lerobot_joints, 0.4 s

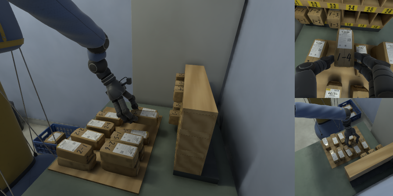R joints 90 17 -122 103 -54 -42 -98, 811 -5 100, 57 -1 -82, -1 -100 0, 51, tips 0 -37 176, 15 37 178, -15 36 178. Torso joints 856. Base. Camera 972 -593 503, -15 87 -47, 98 18 2
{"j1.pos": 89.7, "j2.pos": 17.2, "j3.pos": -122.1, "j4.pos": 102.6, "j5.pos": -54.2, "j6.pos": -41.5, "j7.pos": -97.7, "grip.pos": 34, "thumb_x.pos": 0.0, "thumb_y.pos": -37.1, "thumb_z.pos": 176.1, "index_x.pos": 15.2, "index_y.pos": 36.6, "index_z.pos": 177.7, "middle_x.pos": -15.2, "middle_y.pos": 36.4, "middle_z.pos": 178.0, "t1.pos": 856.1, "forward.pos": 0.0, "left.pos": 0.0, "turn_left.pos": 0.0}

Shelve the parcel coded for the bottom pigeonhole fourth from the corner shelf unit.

{"j1.pos": 90.0, "j2.pos": 19.4, "j3.pos": -122.7, "j4.pos": 96.3, "j5.pos": -47.2, "j6.pos": -36.0, "j7.pos": -108.8, "grip.pos": 24, "thumb_x.pos": 0.0, "thumb_y.pos": -15.6, "thumb_z.pos": 170.2, "index_x.pos": 15.2, "index_y.pos": 19.8, "index_z.pos": 173.7, "middle_x.pos": -15.2, "middle_y.pos": 18.7, "middle_z.pos": 174.1, "t1.pos": 856.1, "forward.pos": 0.0, "left.pos": 0.0, "turn_left.pos": 0.0}
